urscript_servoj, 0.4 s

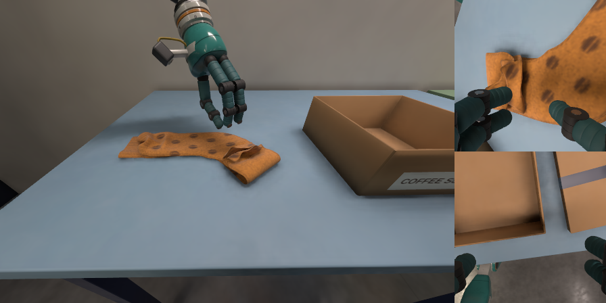R joints 78 94 -45 120 -76 95 -45, 399 -327 192, -1 0 -100, 7 -100 0, 100, tips 0 -59 146, 12 57 147, -12 58 147. L joints 105 52 -95 89 -51 65 91, 449 58 66, -36 -36 -86, 61 61 -51, 33, tips 0 26 145, 12 -24 147, -12 -24 147. Torso joints 438. Base. Head 9 37. Camera 190 13 189, 79 12 -61, 15 -99 0
servoj([1.3585, 1.6347, -0.7830, 2.0990, -1.3324, 1.6575, -0.7809]) # right
rq_move(53) # right
set_thumb([0.000, -0.059, 0.146]) # right
set_index([0.012, 0.057, 0.147]) # right
set_middle([-0.012, 0.058, 0.147]) # right
servoj([1.8374, 0.9008, -1.6593, 1.5558, -0.8816, 1.1406, 1.5818]) # left
rq_move(188) # left
set_thumb([0.000, 0.026, 0.145]) # left
set_index([0.012, -0.024, 0.147]) # left
set_middle([-0.012, -0.024, 0.147]) # left
set_torso([0.438])
set_base([0.000, 0.000, 0.0000])
set_head([0.1502, 0.6504])

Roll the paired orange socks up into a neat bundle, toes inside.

set_index([0.012, 0.058, 0.147]) # right
servoj([2.1549, 0.7324, -1.8189, 1.8561, -1.2049, 1.0141, 2.1848]) # left
rq_move(165) # left
set_thumb([0.000, 0.031, 0.145]) # left
set_index([0.012, -0.031, 0.147]) # left
set_middle([-0.012, -0.031, 0.147]) # left
set_base([0.000, 0.000, 0.0001])
